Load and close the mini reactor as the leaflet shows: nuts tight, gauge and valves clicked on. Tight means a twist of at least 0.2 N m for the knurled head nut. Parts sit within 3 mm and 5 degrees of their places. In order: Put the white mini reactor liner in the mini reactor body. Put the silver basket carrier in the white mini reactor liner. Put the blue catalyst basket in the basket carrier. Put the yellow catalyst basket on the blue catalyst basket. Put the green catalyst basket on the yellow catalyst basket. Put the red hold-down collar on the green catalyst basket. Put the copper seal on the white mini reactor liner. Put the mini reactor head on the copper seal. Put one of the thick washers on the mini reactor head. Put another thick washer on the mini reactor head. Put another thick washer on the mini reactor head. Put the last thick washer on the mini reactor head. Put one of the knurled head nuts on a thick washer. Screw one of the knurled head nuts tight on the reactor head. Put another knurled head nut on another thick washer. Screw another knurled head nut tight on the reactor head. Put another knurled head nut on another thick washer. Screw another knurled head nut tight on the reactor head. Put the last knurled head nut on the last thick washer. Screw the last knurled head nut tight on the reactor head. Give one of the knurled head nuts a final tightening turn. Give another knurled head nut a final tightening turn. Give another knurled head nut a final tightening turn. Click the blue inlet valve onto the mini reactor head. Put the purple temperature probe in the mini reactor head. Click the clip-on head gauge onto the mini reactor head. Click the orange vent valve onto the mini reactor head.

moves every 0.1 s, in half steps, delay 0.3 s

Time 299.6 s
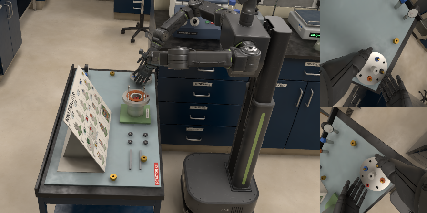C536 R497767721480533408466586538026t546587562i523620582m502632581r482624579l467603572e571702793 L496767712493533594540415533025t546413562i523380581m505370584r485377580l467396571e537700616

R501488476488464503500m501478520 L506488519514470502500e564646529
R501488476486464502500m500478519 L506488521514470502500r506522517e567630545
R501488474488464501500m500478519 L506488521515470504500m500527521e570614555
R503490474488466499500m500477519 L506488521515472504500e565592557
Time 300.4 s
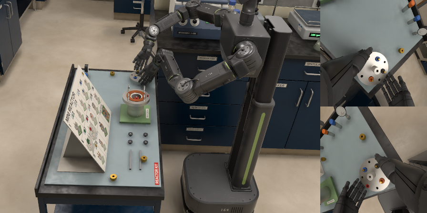C536 R495766723512533406454585524025t546587562i523620582m505630585r486622581l467603572e566705790 L498766713462534586527415545025t546413562i523380581m503371585r484379582l467396571e552741619

R510504477r506475518 L502500516
R506502485m499478517 L503498508
R504498496m498479517r506476518 L508496495
R499496506m498478516 L510492485
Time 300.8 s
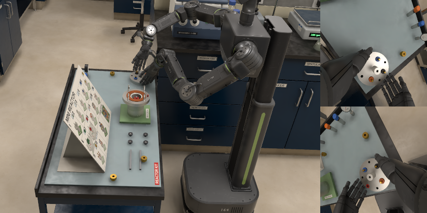C536 R495767723519533408452585521025t546587562i523620582m505629585r486621582l467603572e564706789 L499768713456534583522415547025t546413562i523380581m504371586r485379582l467396571e558747623

R495490513m498480515 L512488477r505517513
R499486512490500497500m498481513r505482512 L512484477511506505500m498523515r504513510
R507484505492508499500m499485510 L504484483509514505500m498519511r503509506
R514484500494520499500m499492506r502490506 L497484488508526503500m498514508r501504503
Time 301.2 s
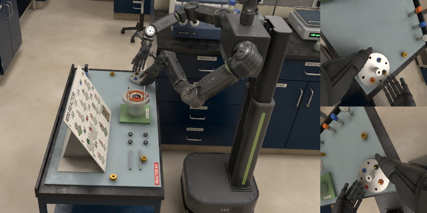C536 R494768725519532407452585520023t546587562i523620582m504625590r486617587l467603572e564707788 L499768711455533583523414546022t546413562i523380581m505377591r487385588l467396571e559749622

R522484496496532498500m499497502r501495503 L489484489506536501500r498494496
R524482495496542498500m498499501r497513491 L483482490504544502500m499506503r496486489
R526482495496546498500m498500500r495518486 L481480490504548502500m501504502r495485487e464456464
R526484495496548500500m500510492 L479484488502550502500m501492495r497490490e460448466
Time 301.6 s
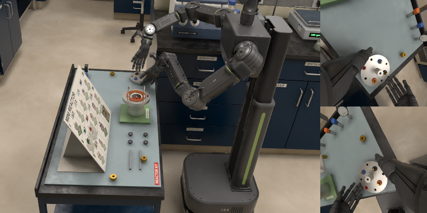C536 R494766727516530406453586520018t546587562i523620582m504615598r490602598l467603572e566707789 L500766708460530586527413543017t546413562i523380581m503388600r491396597l467396571e560749617

R525490493498550500500m501513489r498508493 L476488486502550500500m501485490
R525492491498548500500m501511490r499504496 L476492486502548500500m501486490
R523494489498542500500 L481494490502544500500m501491493
R519494490498534500500r499502498 L485494494502536502500m501492492
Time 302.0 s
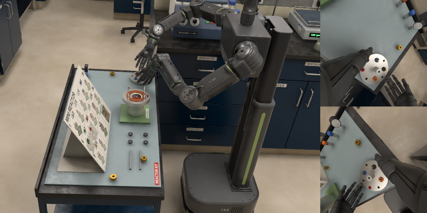C536 R497764727493529405459587529019t546587562i523620582m502618596r486617586l467603572e573703794 L498764707482529594536413533015t547413562i523380581m502390601r486380584l467396571e555744611

R513496491498526500500r500502497 L490494497502526502500
R509496493498518500500 L494496497500516502500
L498498496500508500500
hold
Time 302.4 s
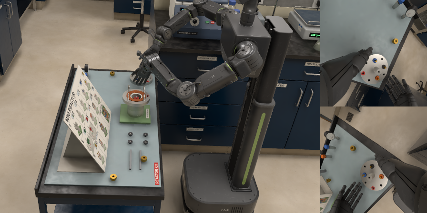C536 R499764726470528409467587538025t546587562i523620582m503628586r485620584l467603572e577701796 L495763706506528596543413523023t546413562i523380581m504374589r486379582l467396571e551738610

hold
hold
hold
R502508498 L502508504
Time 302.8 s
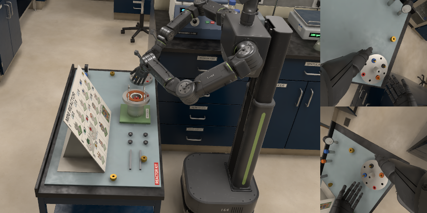C536 R500763725463528411470587539025t546587562i523620582m503629586r486620584l467603572e578701797 L495763705513528595545413519025t546413562i523380581m504371586r486378582l467396571e550737611

R502518496 L505516508500500502500
R501524490 L505522513
R500522486 L508520517
R500514482e479502490 L508514519
R498504478 L508508519
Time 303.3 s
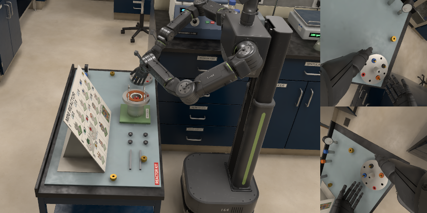C536 R500764725463528411470587539025t546587562i523620582m503629586r486620584l467603572e578702797 L495764706513528595545413519025t546413562i523380581m504371586r486378582l467396571e550737612

R497500476 L508502521
R497498474 L508500521
R495498472500500500500m500499501 L509498523
R495498470m500498502r499500500 L509498525
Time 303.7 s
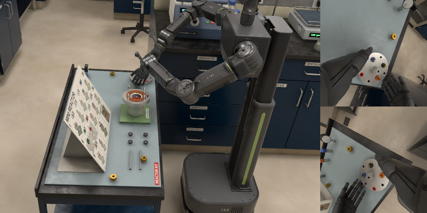C536 R499767723463528411470587540025t546587562i523620582m503629586r486620584l467603572e575702795 L495767709513528595545413519025t546413562i523380581m504371586r486378582l467396571e551739614

R493500469r499499501 L511500527r500502503
R492500467 L511500531m499504505r500505506
R492500465r499497503 L512500533r500506508e498496522
R492500463m500493509r500495505 L512500533m499508510r500509512
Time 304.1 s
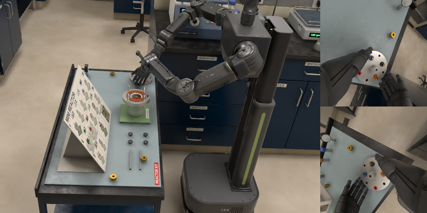C536 R499767721462530412471586542027t546587562i523620582m504633580r485625578l467603572e573703794 L496767712512530595546414521027t546413562i523380581m504367580r485374577l467396571e550738617

Rm501491511r500494508 Lm499510514
Rm501490514r500492510 Lm499512516r500514518
Rm501487517r500491511 L508500521512504497500m499513518r501515520
Rm501486518r500491512 Lm499515520r501517521l499500499
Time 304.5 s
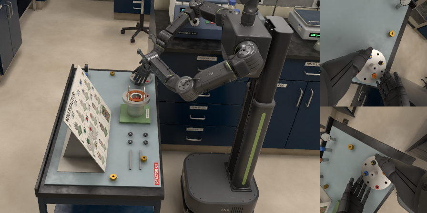C536 R498767718462533414472585545029t546587562i523620582m503637574r484629571l467603572e571703793 L497767714511532594546414524029t546413562i523380581m504362573r485370570l467396571e550737619

Rm501485519r500491512 Lm499516521r501518522
R497498476m501484520r500490512 Lm499517522r502519523l499500500
Rm501483521 L512498521m500518522r502520523l500500501
R497496476m501481522r500489513 L512496521m500519522r502522523
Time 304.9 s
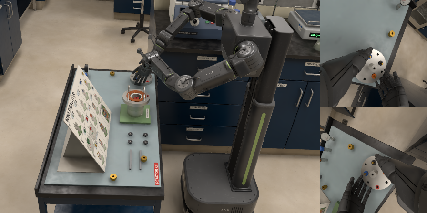C536 R498768718462535414473585546029t546587562i523620582m503637573r484629570l467603572e570703792 L497768715511534593546415526029t546413562i523380581m503362573r484370570l467397571e549736620

R498492478m501480524r501485517 L513492523m500520523r502519521
R498490478m501478526r501484519 L513488523m500522523r502520521l500499499
R499484476m501477526r501482520 L513484525m500523523r503520521
R499480476m502476526r502482521 L515478525m501523524r504522521
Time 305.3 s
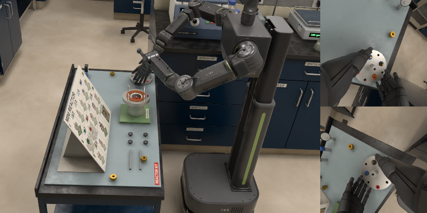C536 R498768718462535414473585546029t546587562i523620582m503638572r484630569l467603572e570703792 L496768714510535593546415527028t546413562i523380581m503364576r484372573l466396571e549736620

R499474474m502475527 L515474525m501525524r504523522
R501470474m503473527r504480522 L517468524m502526525r505524523
R501466470m503472529 L517464522m502528525r505525523
R501464470m504470529r504479523 L519462522m502529526r506525523
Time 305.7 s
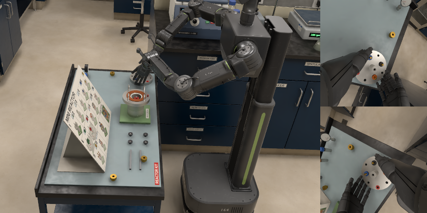C536 R498767718462534414474585546029t546587562i523620582m502637574r483629571l467603572e571703793 L496767714510535593546415527028t546413562i523380581m502365577r483372574l466396571e549736619

R501466470m504470529r505478524 L517464522m502530526r506526523
R501466474m504469529r505477524 L514466521m503531526r506527523
R502468478r505476524 L512466517m502532527r507527524
R502470480r505475525 L514468515m502532526
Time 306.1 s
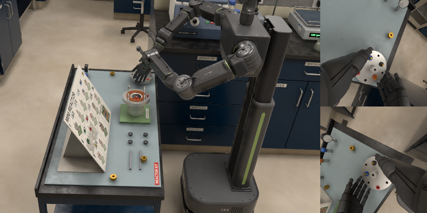C536 R498764719462535414474585546029t546587562i523620582m502637575r483629571l467603572e572702794 L496764714511535593546415526027t546413562i523380581m502366579r483374575l466396570e548735618

R502472482m503470527r505474524 L513472513m502530524r506527522
R502476482r505474524 L513476513m501530523r506528522
R502480482m502471525r505473524 L512480515r506528521
Rm502470524r505474522
